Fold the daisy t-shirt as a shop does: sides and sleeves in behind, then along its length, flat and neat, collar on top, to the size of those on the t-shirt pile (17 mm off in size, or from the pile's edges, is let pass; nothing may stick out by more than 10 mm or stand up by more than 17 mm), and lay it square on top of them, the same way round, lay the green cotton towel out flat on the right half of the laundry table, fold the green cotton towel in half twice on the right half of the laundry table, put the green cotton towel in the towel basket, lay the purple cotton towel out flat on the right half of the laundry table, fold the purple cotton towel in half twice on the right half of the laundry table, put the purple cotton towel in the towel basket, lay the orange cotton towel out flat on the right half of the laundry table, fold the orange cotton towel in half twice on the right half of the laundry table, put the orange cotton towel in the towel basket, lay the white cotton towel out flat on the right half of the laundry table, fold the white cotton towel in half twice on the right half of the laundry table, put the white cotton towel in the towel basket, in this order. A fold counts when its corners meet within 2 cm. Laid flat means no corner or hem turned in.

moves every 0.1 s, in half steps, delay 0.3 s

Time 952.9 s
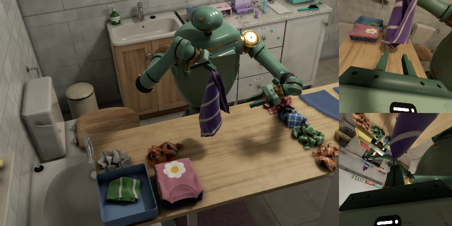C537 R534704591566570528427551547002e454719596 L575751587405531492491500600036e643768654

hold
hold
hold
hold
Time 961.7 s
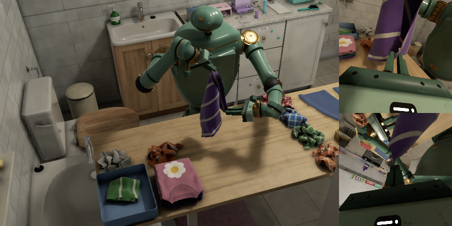C537 R534704591566570528427551547002e454719596 L548757582408522533534499594010e615761633

L498498501
hold
hold
hold
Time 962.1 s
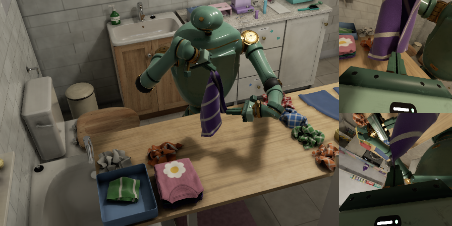C537 R534704591566570528427551547002e454719596 L548758582408522533534499594002e615761633

L501498502500500500504
hold
hold
hold
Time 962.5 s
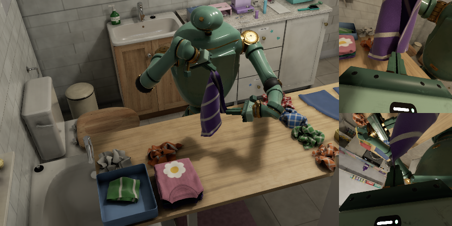C537 R534704591566570528427551547002e454719596 L548758582408522533534499594002e615761633

hold
hold
hold
hold
